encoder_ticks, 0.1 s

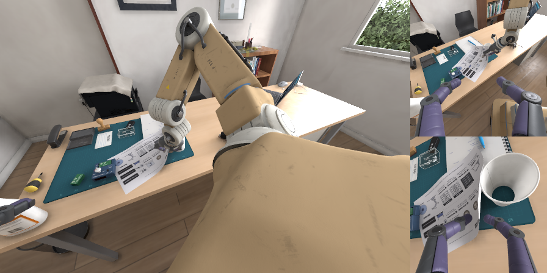R joints -49 138 23 138 -54 -39 -38, 371 -411 70, 48 -26 -84, -80 -52 -29, 21, tips 0 -20 145, 0 17 145. L joints 143 21 -126 115 -1 13 -147, 375 -48 329, 14 -81 -58, -99 -17 -2, 67, tips 0 42 146, 0 -42 146. Torso joints 395. Camera 62 -79 530, 27 -69 -67, -93 -36 0
1490,3618,2306,3622,1429,1603,1618,21,0,-20,145,0,17,145,3673,2293,614,3357,2032,2194,374,67,0,42,146,0,-42,146,395

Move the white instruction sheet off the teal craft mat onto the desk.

1491,3618,2306,3622,1429,1604,1617,17,0,-18,147,0,16,147,3672,2292,614,3356,2032,2194,374,68,0,42,146,0,-42,146,395
